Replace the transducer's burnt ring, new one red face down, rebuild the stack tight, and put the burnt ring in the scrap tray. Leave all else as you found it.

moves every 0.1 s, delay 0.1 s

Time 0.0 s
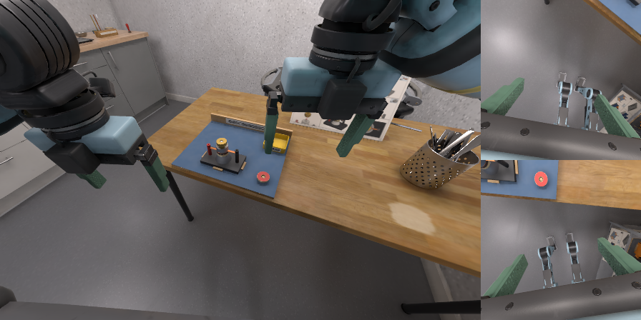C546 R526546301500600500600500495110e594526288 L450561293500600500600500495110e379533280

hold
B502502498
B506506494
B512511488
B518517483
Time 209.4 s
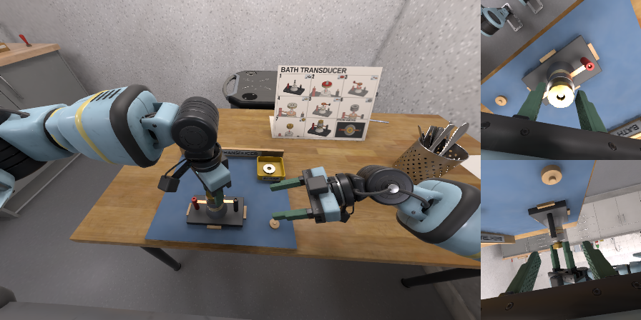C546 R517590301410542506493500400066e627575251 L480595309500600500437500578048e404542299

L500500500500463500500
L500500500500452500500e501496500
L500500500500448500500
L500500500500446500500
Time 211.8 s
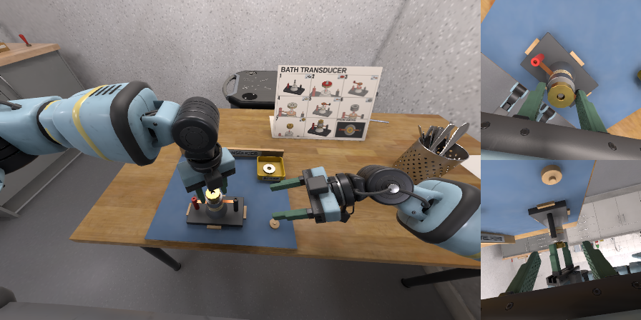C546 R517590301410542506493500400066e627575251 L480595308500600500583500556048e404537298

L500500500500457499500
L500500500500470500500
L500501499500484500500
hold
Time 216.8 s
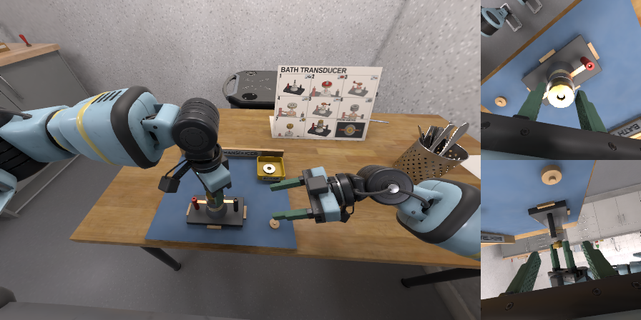C546 R517590301410542506493500400066e627575251 L480595309500600500440500580048e404542299

L500500500500489500500
L500500500500477500500e500496500
L500500500500463500500
L500499500500452500500
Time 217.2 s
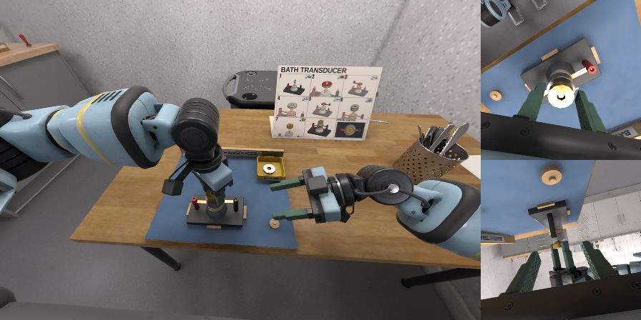C546 R517590301410542506493500400066e627575251 L480595309500600500427500568048e404542299

L500500500500448500500e500498500
L500500500500446500500
L500500500500446500500
L500500500500447500500e500499500
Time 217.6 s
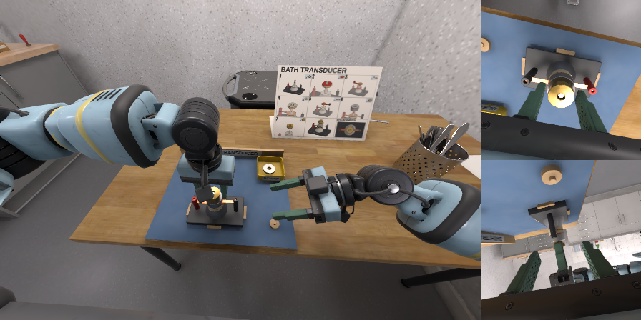C546 R517590301410542506493500400066e627575251 L480595309500600500400500499048e404541299

L500500500500446500500
L500500500500446500500e500497500
L500500500500447500500
L500500500500447500500
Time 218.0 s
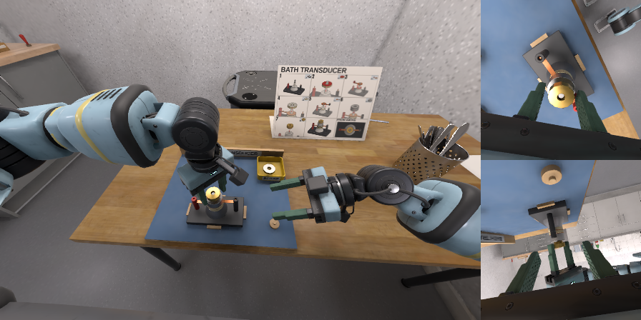C546 R517590301410542506493500400066e627575251 L480595308500600500432500427048e404541299

L500500500500446500500e501497500
L500500500500446500500
L500500500500447500500
L500500500500447500500e500498500
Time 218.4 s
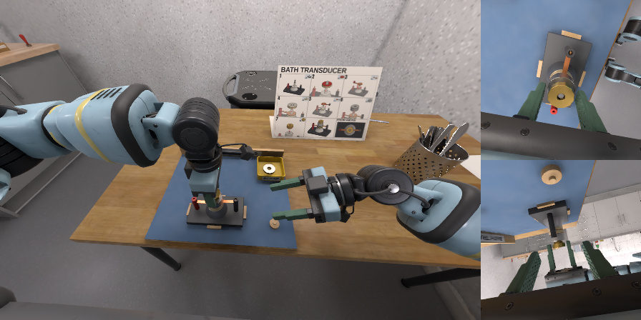C546 R517590301410542506493500400066e627575251 L480595308500600500505500400048e404540299

L500500500500446500500
L500500500500446500500
L500500500500447500500e500497500
L500500500500447500500
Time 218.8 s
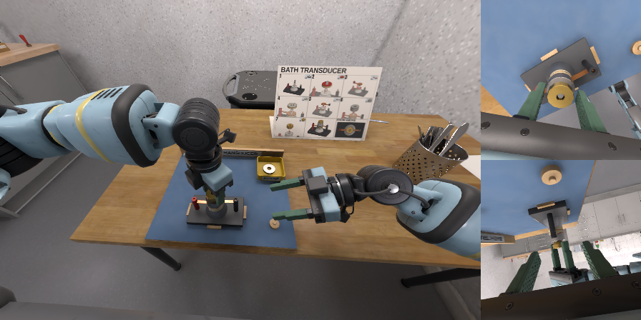C546 R517590301410542506493500400066e627575251 L480595308500600500576500435048e404540299

L500500500500447500500
L500500500500447500500e501498500
L500500500500447500500
L500500499500447500500e498495499
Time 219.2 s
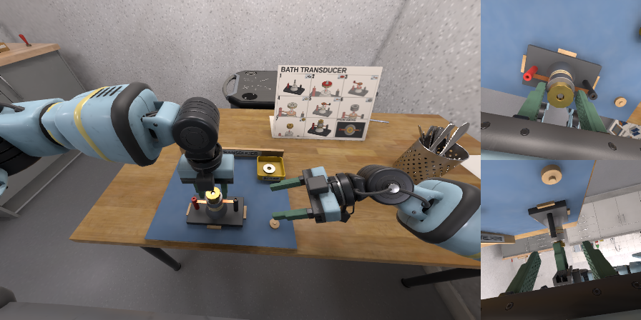C546 R517590301410542506493500400066e627574251 L480595308500600500600500509048e404538298

L500500499500446500500
L500499500500448500500
L500501500500458500500
L500500500500469500500
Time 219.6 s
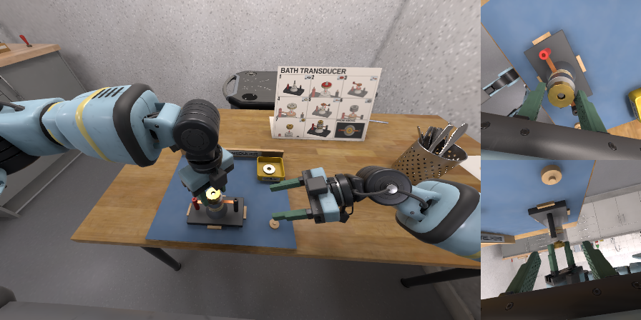C546 R521588300410542506494500400066e631572250 L484593307500600500563500578048e408535297

L500500500500483500500e500497500
hold
hold
L500500500500501500493
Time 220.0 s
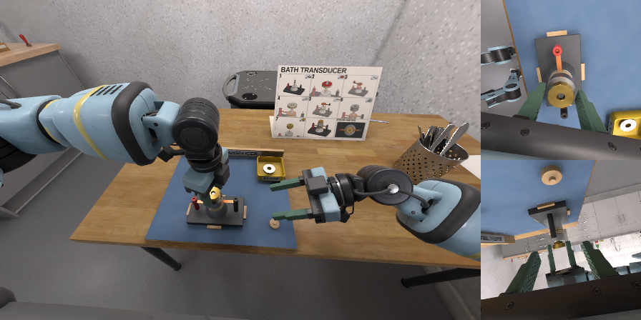C546 R517590301410543506493500400066e627575251 L480595308500600500538500592048e404537298

L500500500
L500500500500500500493
L500500500500500500493
hold
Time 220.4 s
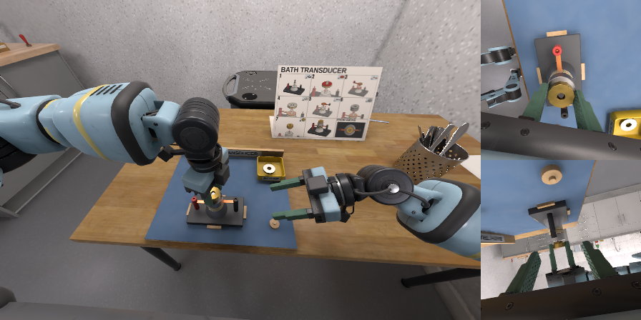C546 R517590301410542506493500400066e627575251 L480595308500600500539500592040e404537298

L500500500500500500493
hold
hold
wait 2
L500500500500511500500
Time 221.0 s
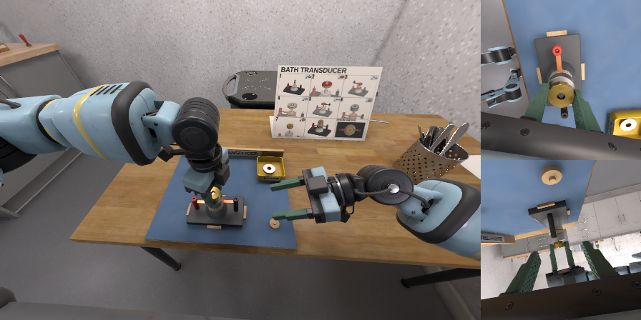C546 R517590301410542506493500400066e627575251 L480595308500600500538500592037e404537298

L500500500500524500500
L500500500500538500500
L500500500500548500500e500500500
L500500500500552500500
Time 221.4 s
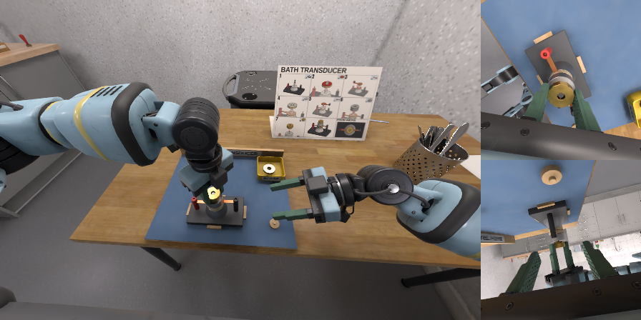C546 R517590301410542506493500400066e627575251 L480595308500600500574500568037e404538298

L500500500500553500500
L500500500500553500500e499502500
L500500500500554500500
L500500500500554500500
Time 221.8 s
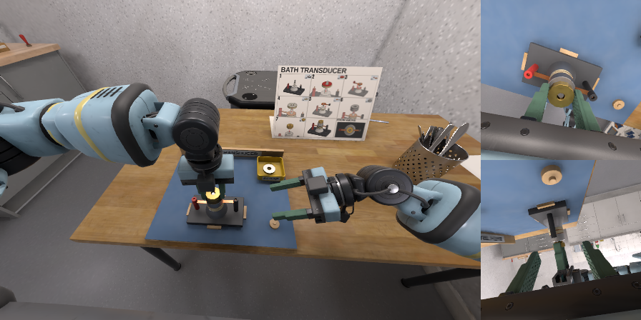C546 R517590301410542506493500400066e627575251 L480595308500600500600500495037e404538298

L500500500500554500500e500501500
L500500500500553500500
L500500500500554500500
L500500500500554500500e500501500
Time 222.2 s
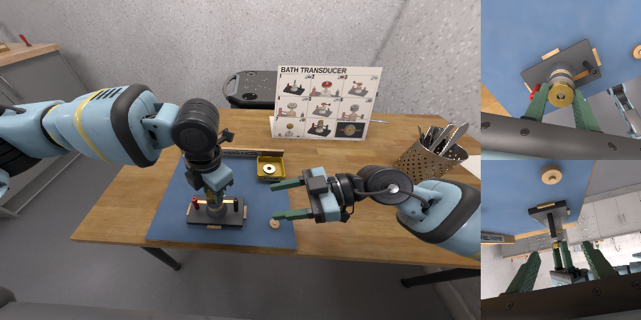C546 R517590301410542506493500400066e627575251 L480595308500600500557500418037e404540298

L500500500500553500500
L501500500500553500500
L501500500500554500500e500500500
L501500500500554500500
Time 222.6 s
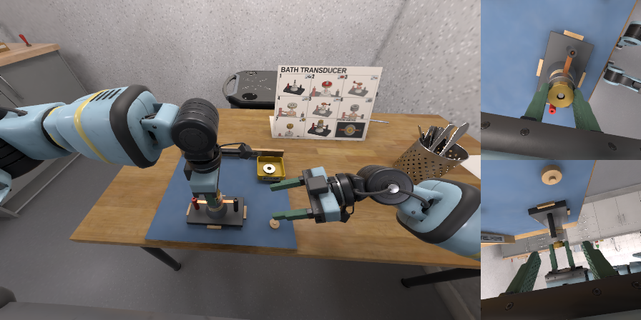C546 R517590301410543506493500400066e627575251 L480595308500600500491500400037e403541298

L501500500500554500500
L500500500500553500500
L500500500500554500500e500500500
L500500500500554500500
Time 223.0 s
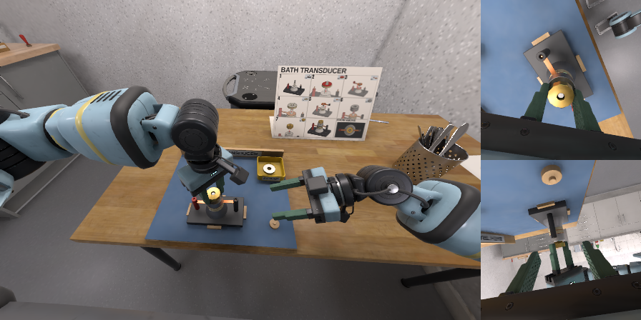C546 R517590301410543506493500400066e627575251 L480595309500600500422500438037e403542298

L501500500500554500500
L501500500500554500500e500499500
L501500499500553500500
L500500500500553500500
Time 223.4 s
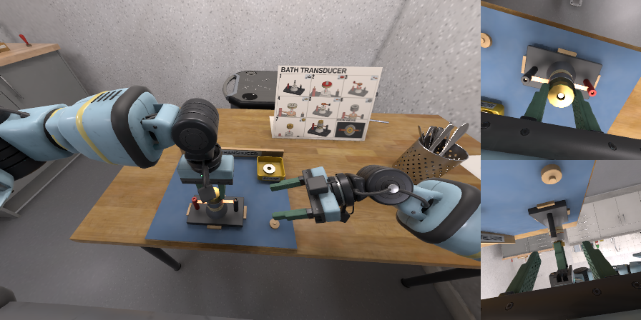C546 R517590301410543506493500400066e627575251 L480595309500600500401500514037e404542298

L500500500500552500500
L500500500500543500500
L500500500500531500500e499499500
L500500500500516500500
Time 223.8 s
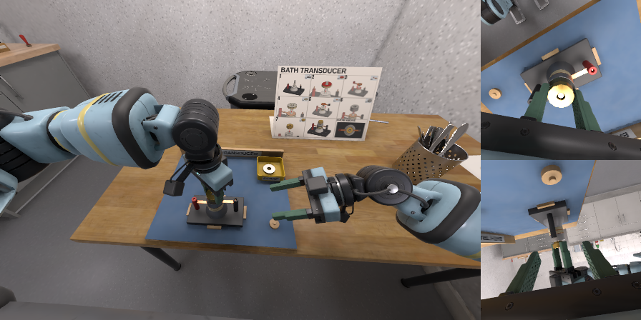C546 R515585299410542506493500400066e625570248 L478590307500600500433500574037e401538297

hold
hold
hold
L500500500500500500514
L500500500500500500511
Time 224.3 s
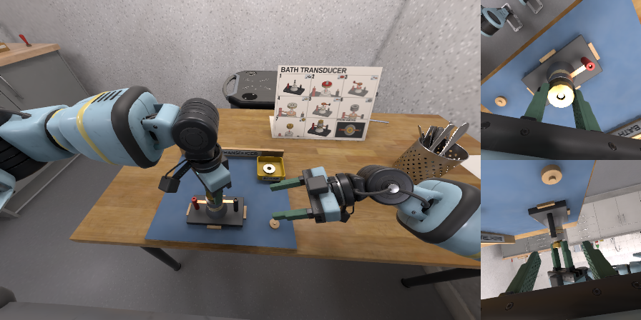C546 R517590301410542506493500400066e627575251 L480595309500600500439500579037e404542299

hold
hold
L500500500500494500500
L500500500500483500500
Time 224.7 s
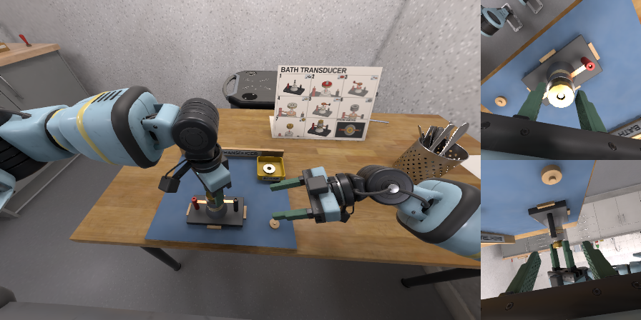C546 R517590301410542506493500400066e627575251 L480595309500600500438500579048e404542299

L500500500500470500500
L500500500500457500500e501496500
L500500500500449500500
L500500500500447500500
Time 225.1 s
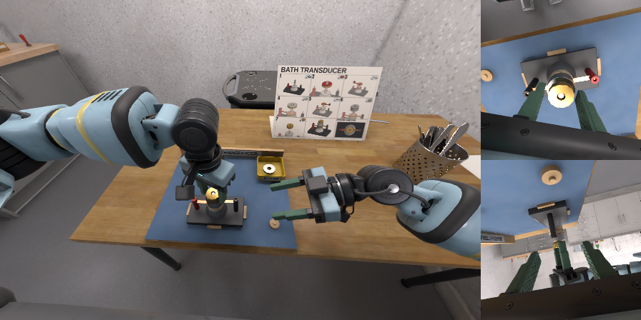C546 R517590301410542506493500400066e627575251 L480595309500600500407500538048e404542298

L500500499500447500500
L500500500500447500500e501497500
L500500500500447500500
L500500500500447500500
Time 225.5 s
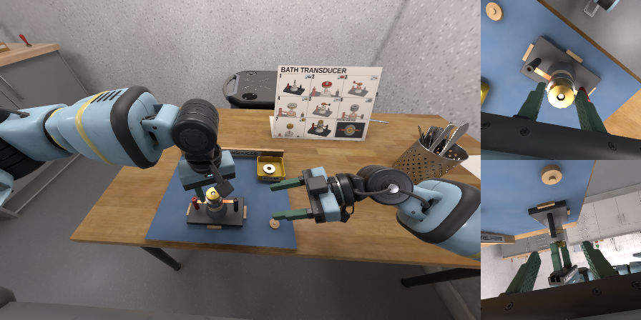C546 R517590301410542506493500400066e627575251 L480595309500600500408500460048e403541298

L500501500499446500500e500497500
L500500500500446500500
L500500500500447501500
L500500500500447500500
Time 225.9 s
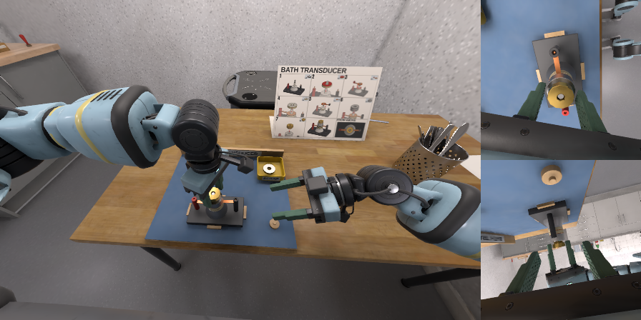C546 R517590301410542506493500400066e627575251 L480595308500600500466500406048e403540298

L500500500500446500500e500498500
L499499500500446500500
L500499500500447500500
L500500500500447500500e500498500
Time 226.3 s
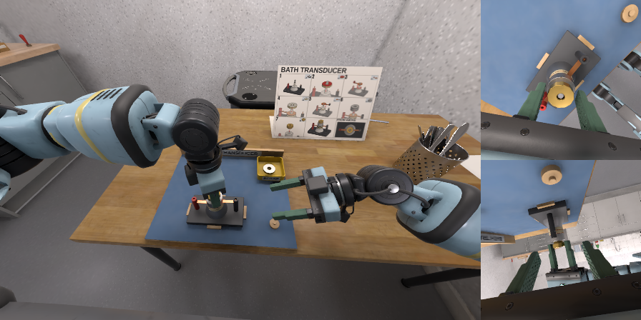C546 R517590301410542506493500400066e627575251 L480595308500600500544500410048e404540299

L500500500500447500500
L500500500500446500500
L500500500500446500500e501497500
L500500500500447500500
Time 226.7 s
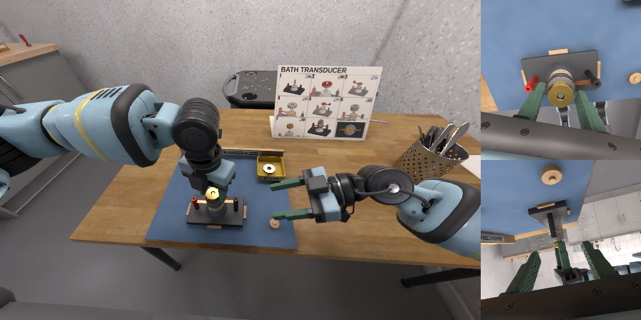C546 R517590301410542506493500400066e627574251 L480595308500600500595500470048e404539299

L500500500500447499500
L500501500500447499500e498497499
L500500500500446500500
L500499500500446500500
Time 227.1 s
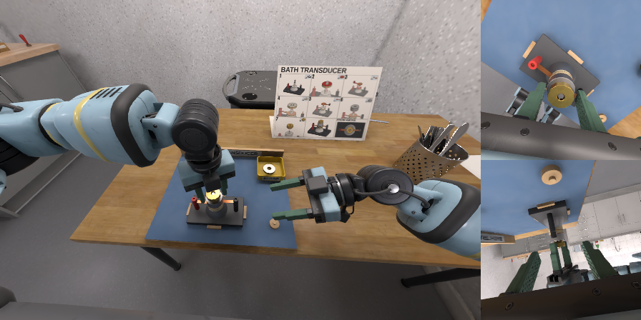C546 R517590301410543506493500400066e627575251 L480595308500600500588500547048e403538298

L500500500500453500500
L500500500500464500500e501497500
L500500500500477500500
L500500500500490500500
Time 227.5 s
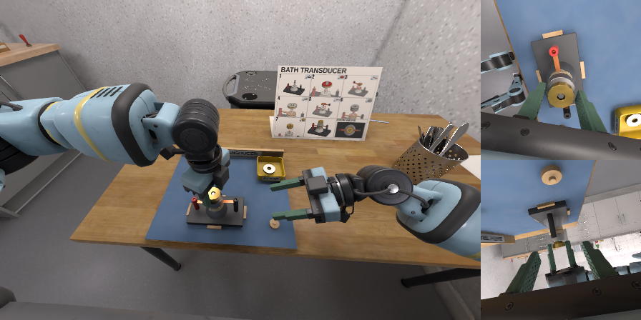C546 R517590301410543506493500400066e627575251 L480595308500600500543500590048e404538298

hold
hold
L500500500500500500493
hold
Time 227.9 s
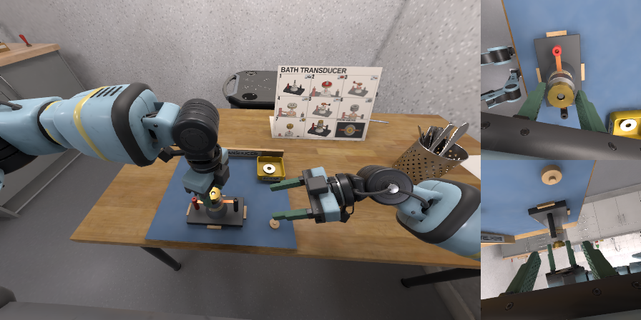C546 R517590301410542506493500400066e627575251 L480595308500600500539500592047e404537298

L500500500500500500493
hold
L500500500500500500493
hold
